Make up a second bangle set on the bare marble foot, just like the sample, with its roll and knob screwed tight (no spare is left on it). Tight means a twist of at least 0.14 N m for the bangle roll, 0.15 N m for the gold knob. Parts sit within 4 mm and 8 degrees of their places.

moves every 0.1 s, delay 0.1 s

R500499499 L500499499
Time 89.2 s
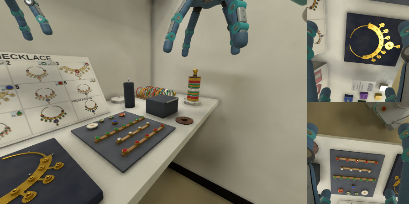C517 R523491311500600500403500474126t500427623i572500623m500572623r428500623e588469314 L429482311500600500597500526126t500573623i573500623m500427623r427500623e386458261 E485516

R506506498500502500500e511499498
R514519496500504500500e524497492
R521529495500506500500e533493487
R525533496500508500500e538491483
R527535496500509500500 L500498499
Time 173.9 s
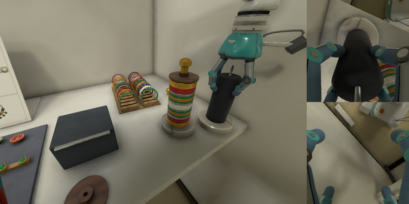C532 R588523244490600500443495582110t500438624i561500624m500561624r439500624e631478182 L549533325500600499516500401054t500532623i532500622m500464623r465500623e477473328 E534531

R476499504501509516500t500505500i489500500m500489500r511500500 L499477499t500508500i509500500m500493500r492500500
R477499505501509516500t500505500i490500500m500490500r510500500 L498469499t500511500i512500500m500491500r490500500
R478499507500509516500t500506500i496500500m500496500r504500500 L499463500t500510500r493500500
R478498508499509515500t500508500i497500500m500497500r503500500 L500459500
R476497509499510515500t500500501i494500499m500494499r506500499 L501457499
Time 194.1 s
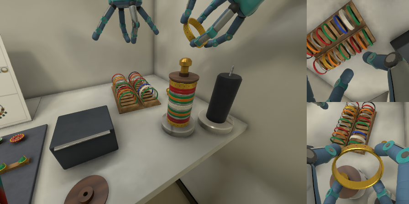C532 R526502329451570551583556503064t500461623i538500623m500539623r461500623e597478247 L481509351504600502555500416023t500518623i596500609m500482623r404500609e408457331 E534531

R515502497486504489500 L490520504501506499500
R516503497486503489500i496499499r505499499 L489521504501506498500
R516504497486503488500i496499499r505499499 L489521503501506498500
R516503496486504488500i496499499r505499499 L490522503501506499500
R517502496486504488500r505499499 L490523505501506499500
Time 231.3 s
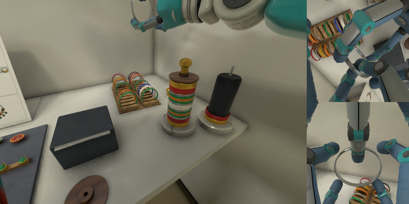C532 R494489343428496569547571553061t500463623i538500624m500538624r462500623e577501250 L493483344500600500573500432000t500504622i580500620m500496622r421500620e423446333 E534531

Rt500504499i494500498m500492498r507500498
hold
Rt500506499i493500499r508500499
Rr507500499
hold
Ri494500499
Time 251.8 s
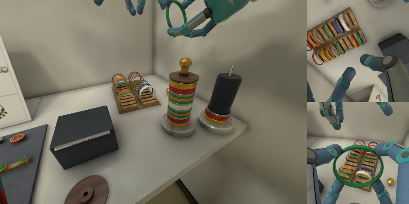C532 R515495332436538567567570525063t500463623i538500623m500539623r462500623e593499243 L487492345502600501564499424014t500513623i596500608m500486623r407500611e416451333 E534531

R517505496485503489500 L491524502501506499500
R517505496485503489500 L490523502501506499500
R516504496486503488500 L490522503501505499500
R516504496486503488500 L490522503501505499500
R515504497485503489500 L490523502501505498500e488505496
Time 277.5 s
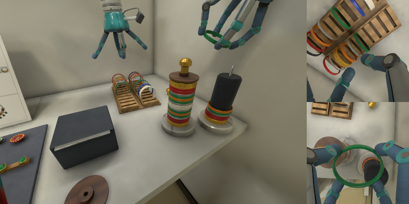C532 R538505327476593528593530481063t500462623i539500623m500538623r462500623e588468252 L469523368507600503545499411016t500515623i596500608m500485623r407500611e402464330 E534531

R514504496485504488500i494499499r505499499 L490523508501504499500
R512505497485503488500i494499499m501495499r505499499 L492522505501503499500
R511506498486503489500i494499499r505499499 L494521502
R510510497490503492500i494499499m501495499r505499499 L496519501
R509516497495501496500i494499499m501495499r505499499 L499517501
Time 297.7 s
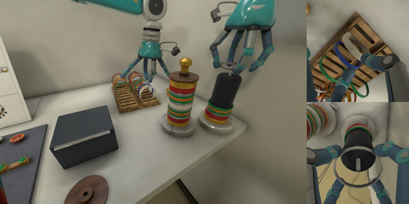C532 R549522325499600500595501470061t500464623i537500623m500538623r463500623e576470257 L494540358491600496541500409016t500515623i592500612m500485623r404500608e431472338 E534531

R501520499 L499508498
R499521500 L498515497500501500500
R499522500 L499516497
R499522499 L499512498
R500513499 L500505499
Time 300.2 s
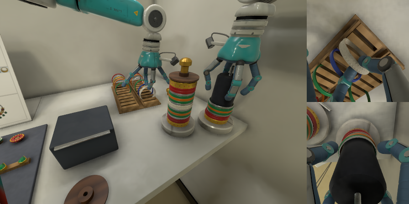C532 R549535325500600501595501470075t500456623i544500623m500544623r457500623e575477257 L494547358491600496540500408007t500510623i591500613m500489623r407500611e432476338 E534531

Rm500501500 Li494500504r505500504
R499490499 Lr506500504
R498474499 Li497500502r506500504
R498460499e501476502 Li497500502r506500503
R499452500e499472501 Li497500502r505500503
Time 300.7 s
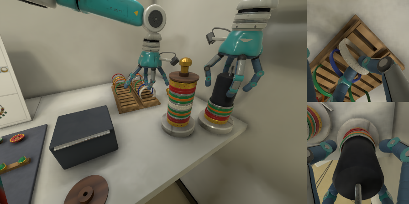C532 R549530325500600501595501470077t500455623i545500623m500546623r454500623e576475257 L494548358491600496540500408007t500510623i584500618m500489623r415500616e432476338 E534531

R498452500501500501500e499475501 L499494499i498500501r504500503
R494458501503499503500e503479499 L499486499
R491469501507498505500 L499474499
R489480500512498508500 L498463500i499500500r501500500
R487488499514498511500 L497455498500498500500
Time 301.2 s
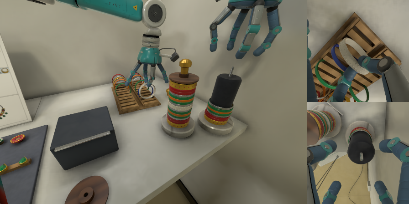C532 R546508326494599509596508472078t500455623i546500623m500546623r454500623e581463255 L494540358491600496540500408007t500510623i582500619m500489623r420500620e430472338 E534531

R485491500514497511500 L498451492501495499500i498500501
R483492501514497511500 L498449487501491498500
R481493501515497511500 L498448485501488498500
R482493500515497511500 L498448486502488498500
R483493500514497511500 L498449487502488498500
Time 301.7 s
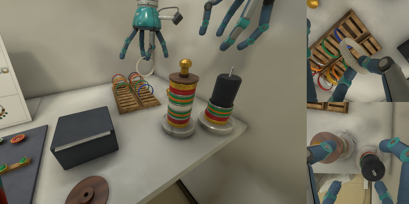C532 R536504327473590534592535483078t500455623i546500623m500546623r454500623e592470250 L493514353495600497553500415007t500510623i580500620m500489623r420500620e425459336 E534531

R483493501514497511500e513513492 L498451487501488498500
R484494502514497511500e512514492 L498451486501488498500
R484493501515496511500e509519493 L498454486501489498500
R483491500515497511500 L499459488501490498500
R482491500514497511500 L499471492501493499500
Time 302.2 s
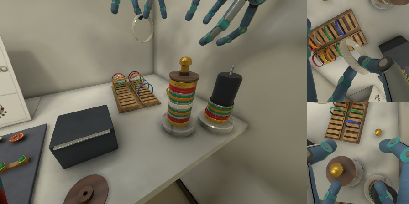C532 R527499328453570554583555501078t500455623i546500623m500546623r454500623e598478246 L492487346499600499570500429007t500510623i580500620m500489623r420500620e423447333 E534531

R482492500514497511500 L499487496
R482491501515497511500
R482491501515497511500
R482493502515497510500
R483494502514497510500
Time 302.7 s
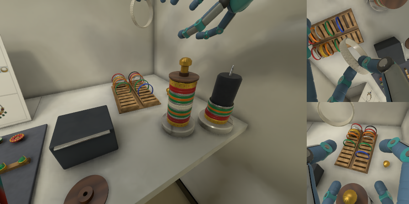C532 R517494330438542566570568523078t500455623i546500623m500546623r454500623e597492243 L492482344500600500573500432007t500510623i580500620m500489623r420500620e423446333 E534531

R483494502514497511500
R484494503515497511500
R485494504515497511500
R486495505514497510500e492508501
R484495508510498508500e490500506
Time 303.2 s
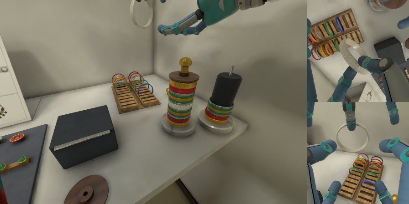C532 R508491332428509569553572546078t500455623i546500623m500546623r454500623e592503242 L492482344500600500573500432007t500510623i580500620m500489623r420500620e423446333 E534531

R477493513505499504500e480497513
R478494512e480497513
R489496506e490499506
hold
hold
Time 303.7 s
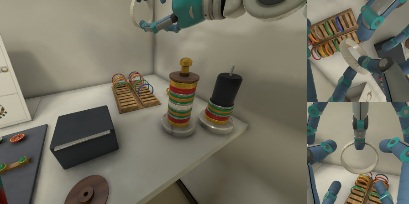C532 R500489337427500569549571551078t500455623i546500623m500546623r454500623e585502246 L492483344500600500573500432007t500510623i580500620m500489623r420500620e423446333 E534531

hold
R492502506501501501500
R486505513502502502500
R484504516501502501500
R486500514
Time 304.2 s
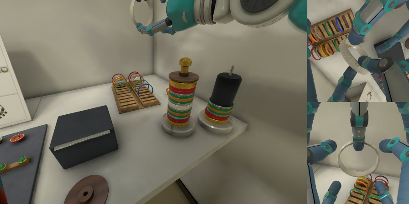C532 R497491340428498570548571551078t500455623i546500623m500546623r454500623e581502248 L492483344500600500573500432007t500510623i580500620m500489623r420500620e423446333 E534531

R492499507
hold
R500498500
hold
hold
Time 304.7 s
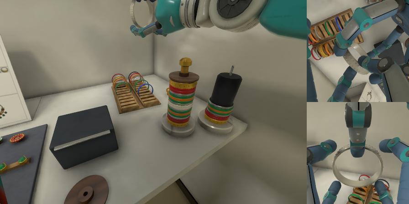C532 R493492344429498570549571551078t500455623i546500623m500546623r454500623e577500251 L492483344500600500573500432007t500510623i580500620m500489623r420500620e423446333 E534531

R499497500500500499500
R499496500499500499500
R498496500499500499500
R499498499
hold
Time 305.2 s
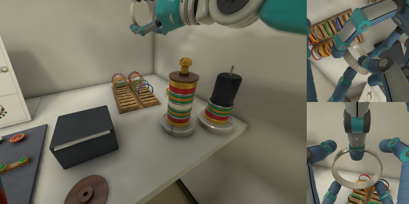C532 R493491344429500570550571550078t500455623i546500623m500546623r454500623e577499251 L492483344500600500573500432007t500510623i580500620m500489623r420500620e423446333 E534531

hold
Rt500504500i496500500m500496500r504500500
Rt500512500i488500500m500488500r512500500
Rt500512500i488500500m500488500r512500500
Rt500502500i497500500m500497500r503500500
Rt500503499i495500499m500493499r506500499
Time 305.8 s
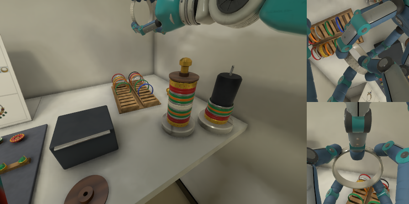C532 R493491344429500570550571550064t500462623i538500623m500539623r461500623e577499251 L492483345500600500573500432007t500510623i580500620m500489623r420500620e423446333 E534531

hold
Rm500494499
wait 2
Lt500497499m500505498
Lt500501500m500501500
Lt500501500m500498500
Lt500503500m500497500
Lt500503499m500496499
Lt500505500i505500497m500496500r495500497
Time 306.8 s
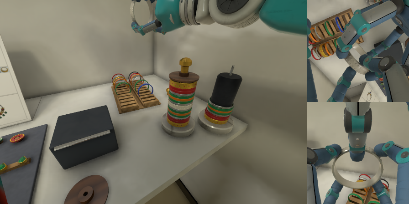C532 R493491344429500570550571550063t500462623i538500623m500539623r461500623e577499251 L492483344500600500573500432013t500513624i580500620m500486623r420500620e423446333 E534531

Li510500494r490500494
Lt500502500i511500493r489500493
L500494499i511500492r491500494
L500487499r492500494
R505499494 L500486498i505500496
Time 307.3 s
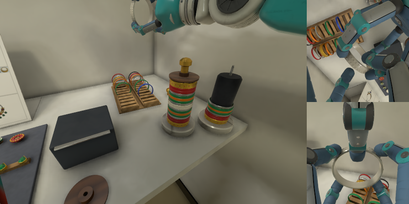C532 R493491344429500570550571550063t500462623i538500623m500539623r461500623e577499251 L492481344500600500573500432019t500516623i592500612m500484623r409500613e423446333 E534531

R516502484 Li503500497
R524505478498500499500 L499500501500501500500
R527505478496500497500e526511482 L498508507500502500500r499500499
R524504483492501494500e523502487 L496513511499503500500
R519504489488502491500e517494494 L495515513499504501500
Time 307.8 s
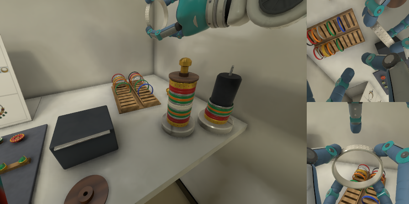C532 R505494335430508571554571545063t500462623i538500623m500539623r461500623e587506243 L492482347500600499571500430019t500516623i596500609m500484623r404500609e423447333 E534531

R516502493487503490500e513486499 L495517514500504501500
R516501494486503490500 L495519515500505501500
R517503494485503489500 L495520516500505501500
R517504495485502489500 L496521516499505501500
R517503495486502489500 L496521517499505501500
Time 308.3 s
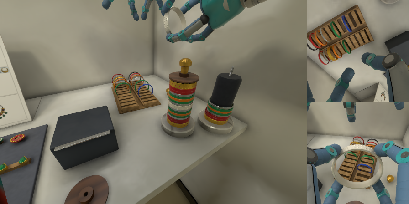C532 R515498332438540568569568523063t500462623i538500623m500539623r461500623e594496244 L489494356497600498564500423019t500516623i596500608m500484623r404500609e423452335 E534531

R517502495486503489500 L495521518500505501500
R517501495485503489500m499494499 L495521518500505501500
R517502496485503489500 L495522518500505501500
R517504496485503490500m499494499 L495522518500505500500
R517504497486503490500m499494499 L494521518499505500500
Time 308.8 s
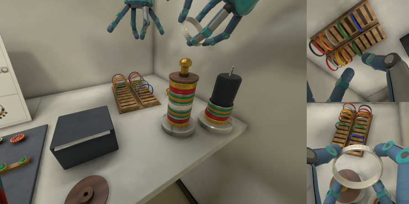C532 R524501330451566557582557503063t500462623i538500623m500539623r461500623e596485246 L487506365495600497557501418019t500516623i596500608m500484623r404500609e424457336 E534531

R516503497486503489500m499494499 L494520518499505501500
R516503497485502489500i496500500m499494499 L495521518500505501500
R516503497485502489500m499494499 L496521518500505501500
R516503497486503489500m499494499 L496521517500506501500
R516503497486503489500m499494499 L496522516500506501500
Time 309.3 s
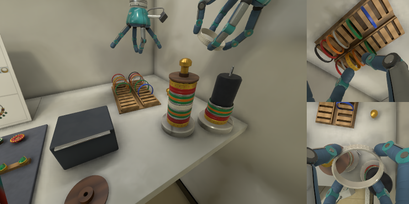C532 R535505328472589535592536483063t500462623i538500623m500539623r461500623e590473251 L484520377493600496548500412019t500516623i596500608m500484623r404500609e428465337 E534531

R516504496486503489500m499494499 L496523516500505501500
R515505496486503489500m499494499 L496523515500505501500
R515504496486503489500m499494499 L496522512499505501500
R513504497485503489500m499494499 L497521509
R511504498486502490500m499494499 L498520507501501500500
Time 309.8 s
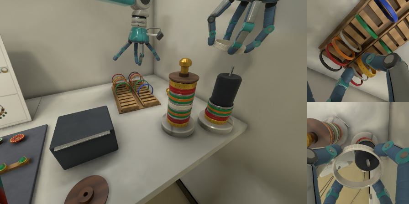C532 R544508326493599510595510472063t500462623i538500623m500539623r461500623e579466256 L482533384491599495540499408019t500516623i596500608m500484623r404500609e434472338 E534531

R509509497490502492500m499494499 L498520504
R510517497495501496500m499494499 L498518502
R508517497m499494499 L500512500
R504508498i496499499m499494499 L500505499500500500500
Rm499494499
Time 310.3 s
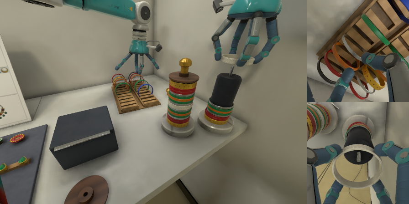C532 R549515324499600500595500470063t500462623i538500623m500539623r461500623e575468257 L482542386491600496540500408019t500516623i596500608m500484623r404500609e435476338 E534531

Ri496499499m499494499r506499499
Ri496499499m499494499r506499499
R500504500500500499500i496499499m499494499r506499499 Lt500498499m500503499
R499515501500500498500i496499499m499494499r506499499e496504502 Lt500494497i499500502m500508496r503500503
R498521500m499494499r506499499 Lt500499499i501500500m500503499r500500499
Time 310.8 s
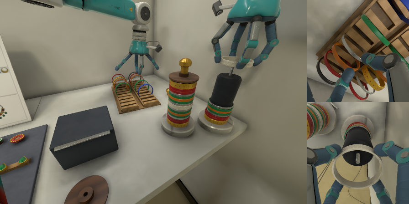C532 R549517325500600500595499470063t500462623i538500623m500539623r461500623e575468257 L482541386491600496540500408017t500515623i596500608m500485623r404500609e435476338 E534531

R498519500500500499500m499494499r506499499 Lt500497499i498500502m500505498r502500502
R499519499m499494499r506499499 Lt500497499i495500504m500505498r504500503
R500521498i496499500m499494499r506499499 Li493500505r505500504
R500523499i496499500m499495499r506499499 Lt500501502i503500497m500497502r497500497
R499524500i496499500m499495499r506499499 Lt500502501i506500495m500498501r496500497
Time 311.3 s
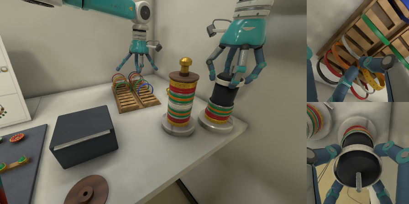C532 R549529325502600500595498470063t500462623i538500623m500539623r461500623e574473257 L482541386491600496540500408004t500510621i588500615m500492620r409500613e435476338 E534531

R499519500i496499499m499495499r506499499 L499503500t500502502i508500493m500496503r495500496
R499508499i496499499m499494499r506499499 L499511500500501500500t500499500i505500496m500502500r499500499
Ri496499499m499494499r506499499 L499516500t500501501i504500496m500497502r499500499
Ri496499499m499494499r506499499 L499515500m500498501
Ri496499499m499495499r506499499 L499509500m500498501
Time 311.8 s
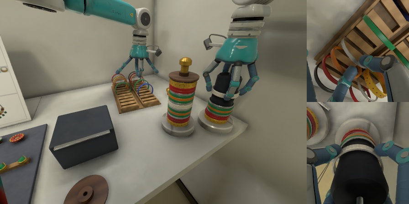C532 R548536325502600500595498470063t500462623i538500623m500539623r461500623e573478257 L482547386491599496539500408011t500513623i594500611m500488623r404500609e436479338 E534531

Ri496499499m499495499r506499499 Li502500498
Ri496499500m499495499r506499499 Li502500498
Ri496499500m499494499r506499499 L499500500i502500498m500498501
Ri496499500m499495499r506499499 Li502500498
Ri496499499m499495499r506499499 Li502500498m500497501
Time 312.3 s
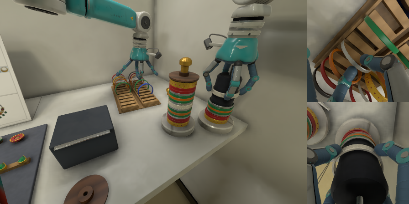C532 R548535325502600500595498470063t500462623i538500623m500539623r461500623e573478257 L482548387491600496539500408010t500513623i591500613m500489622r404500609e437480338 E534531

Ri496499499m499495499r506499499 Li502500498m500496501
Ri496499499m499495499r506499499 Li502500498
Ri496499499m499495499r506499499
Rt500502500i498499500m499497500r503499500 Lt500495500i506500495m500502501
Rt500499500i500500501m500500501r501500500
Rt500498500i502500500m500502500r498500500 Lt500495500m500503501
Rt500497500i503500500m500503500r497500500 Lt500495500m500504501
Rt500496500i504500500m500504500r496500500 Lt500495500m500505500
